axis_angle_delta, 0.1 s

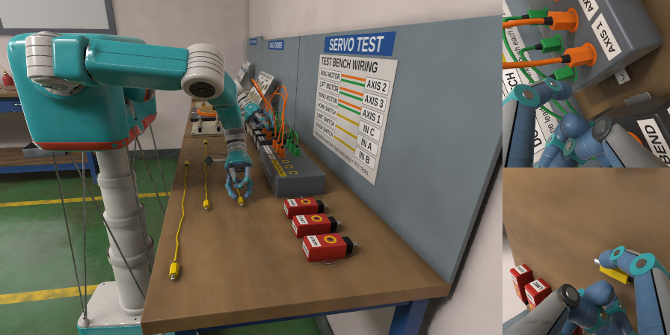R 438 -208 860, 7 -69 -72, 65 58 -49, 0, tips 0 26 78, 25 0 124, 0 25 124, 16 0 91. L 552 170 942, 62 -44 -65, -79 -31 -54, 0, tips 0 -26 79, 27 0 123, 0 -26 123, 15 0 93. Base. Camera 426 -950 1256, 5 92 -39, 100 -5 0

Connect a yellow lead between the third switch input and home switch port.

right position: 0.0 0.0 0.0; thumb: 0.0 -0.3 0.6; index: 0.0 0.0 0.0; middle: 0.0 0.0 0.0; ring: 0.5 0.0 -1.0
left position: -2.8 1.8 0.4; rotation: -0.25 -0.20 0.95 2.1; thumb: 0.0 0.2 0.6; index: 0.0 0.0 0.0; middle: 0.0 0.0 0.0; ring: 0.4 0.0 -0.8
base: 0.0 0.0 0.0
